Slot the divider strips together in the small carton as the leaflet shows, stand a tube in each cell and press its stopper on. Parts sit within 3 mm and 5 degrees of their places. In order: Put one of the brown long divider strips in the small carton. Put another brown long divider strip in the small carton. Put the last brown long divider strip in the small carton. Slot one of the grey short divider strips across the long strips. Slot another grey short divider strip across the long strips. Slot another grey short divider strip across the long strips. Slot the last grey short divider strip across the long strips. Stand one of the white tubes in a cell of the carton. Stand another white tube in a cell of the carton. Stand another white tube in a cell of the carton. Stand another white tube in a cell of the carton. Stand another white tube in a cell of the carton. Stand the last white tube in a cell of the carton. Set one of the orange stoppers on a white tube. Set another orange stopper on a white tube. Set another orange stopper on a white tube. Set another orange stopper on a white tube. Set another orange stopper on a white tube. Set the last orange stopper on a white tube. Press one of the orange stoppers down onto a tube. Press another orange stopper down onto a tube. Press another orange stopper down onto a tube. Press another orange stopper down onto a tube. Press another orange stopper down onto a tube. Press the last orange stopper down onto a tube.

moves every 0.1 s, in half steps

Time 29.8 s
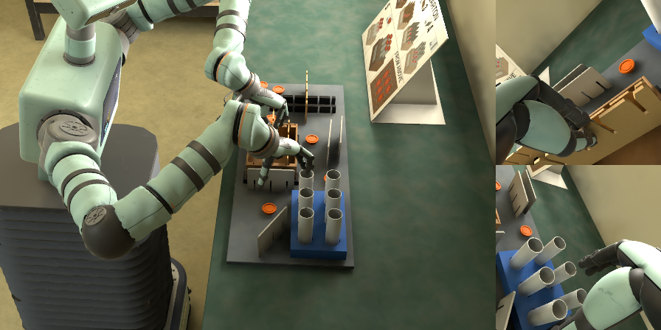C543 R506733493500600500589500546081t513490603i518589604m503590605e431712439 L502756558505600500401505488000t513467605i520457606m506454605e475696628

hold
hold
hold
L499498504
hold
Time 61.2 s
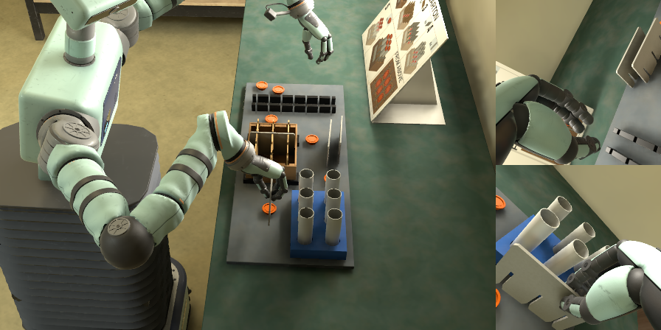C543 R500755501507600499599493486000t513533604i520544605m506545605e436721440 L530743610500600500415500553013t512474605i520449605m506448606e459713674

R502484527501464498500
R502486529501466498500
R502486529502466501500
R503484531502464501500
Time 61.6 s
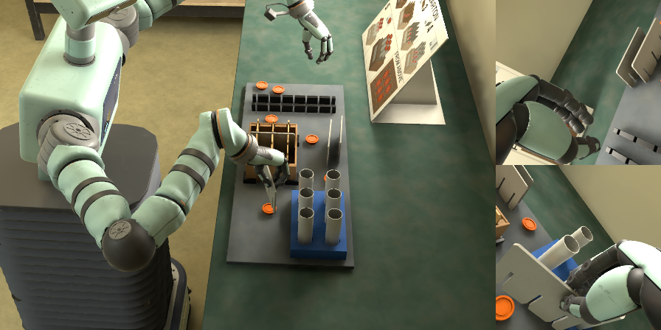C543 R501752508507600501598493517000t513533604i520544605m506545605e437723441 L530743610500600500415500553013t512474605i520449605m506448606e459713674

R502484533500464500500
R502484533500466500500
R504484534500466500500
R504484534500466500500
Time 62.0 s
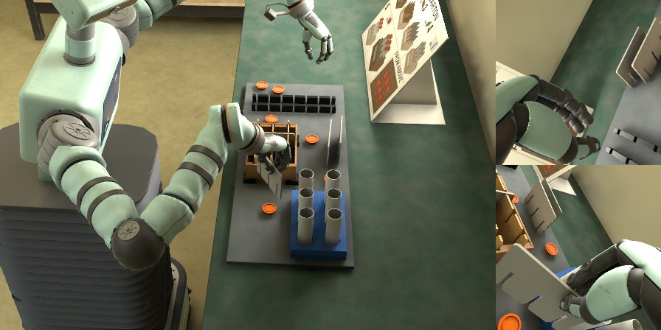C543 R502749516506600502590494543000t513533604i520544605m506545605e441725443 L530743610500600500415500553013t512474605i520449605m506448606e459713674

R502486533503466499500
R502486533503464499500
R503486531500466500500
R503486531500466500500
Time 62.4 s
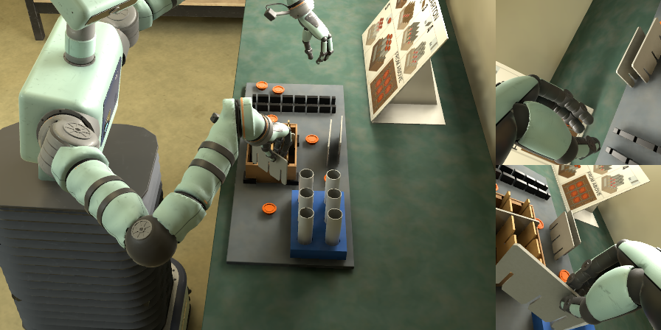C543 R503747523505600504575493565000t513533604i520544605m506545605e446727447 L530743610500600500415500553013t512474605i520449605m506448606e459713674

R501488530500464500500
R500488528500466500500
R501488526501466498500
R501490524503464499500
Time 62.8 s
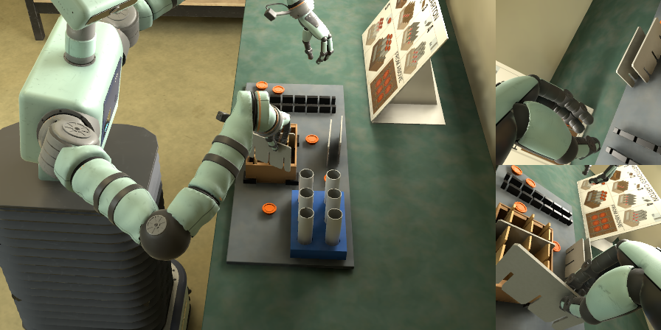C543 R504744530504600506555493583000t513533604i520544605m506545605e451729452 L530743610500600500415500553013t512474605i520449605m506448606e459713674

R501490524502464501500
R502492522500466500500
R502494522500466500500
R501492520500466500500
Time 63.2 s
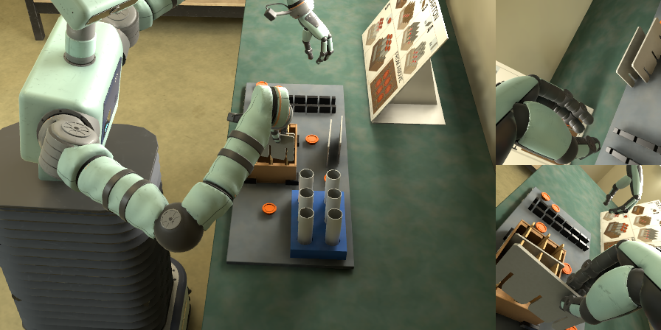C543 R505743534502600507533493594000t513533604i520544605m506545605e457731458 L530743610500600500415500553013t512474605i520449605m506448606e459713674

R501494526500470500500
R503496542500474500500
R503504542499480497500
R501518524499486497500
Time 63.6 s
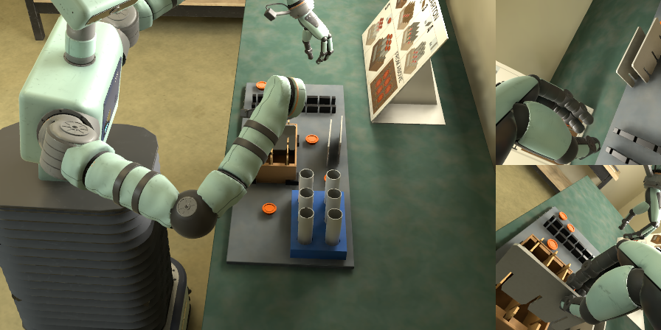C543 R506743542500600507511493599000t513533604i520544605m506545605e463731467 L530743610500600500415500553013t512474605i520449605m506448606e459713674

R500520506500492500500
R498508499
hold
hold
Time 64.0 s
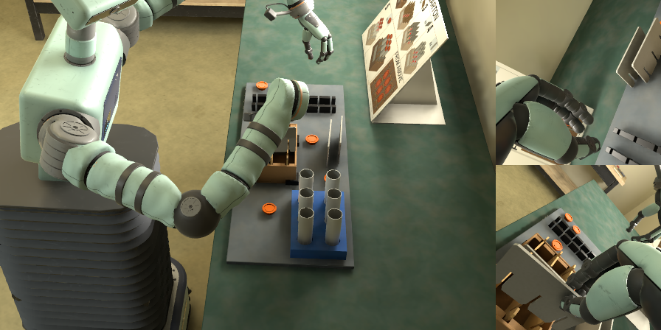C543 R506746544500600507506493600000t513533604i520544605m506545605e463733468 L530743610500600500415500553013t512474605i520449605m506448606e459713674

hold
R496498499503504499500t502507498m499496498
R497498497506508500500
R497496497506508502500
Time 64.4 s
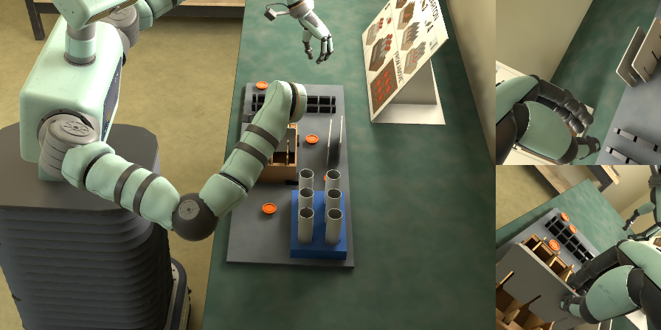C543 R506747544500600509510491599000t513533604i520544606m505545605e462734467 L530743610500600500415500553013t512474605i520449605m506448606e459713674

R497496497506508500500
R496502499504506495500
R494510500501502492500
R491512501500500489500
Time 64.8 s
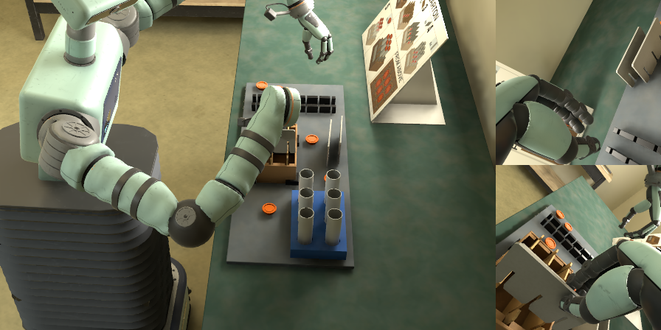C543 R506748544505599511513488598000t513533604i520544606m505545605e461736465 L530743610500600500415500553013t512474605i520449605m506448606e459713674

R492510499500500489500
R494508500499500491500
R494510500498500493500
R496512500500500496500
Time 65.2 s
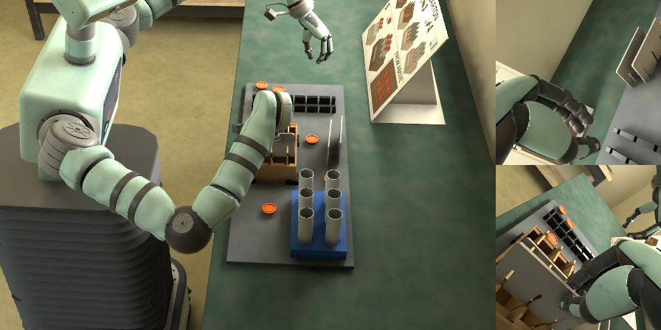C543 R505751544511599511512488599000t514533604i520544606m505545605e459739463 L530743610500600500415500553013t512474605i520449605m506448606e459713674

R496512499e498520506
R492510499
R489506500
R496504500500500506500
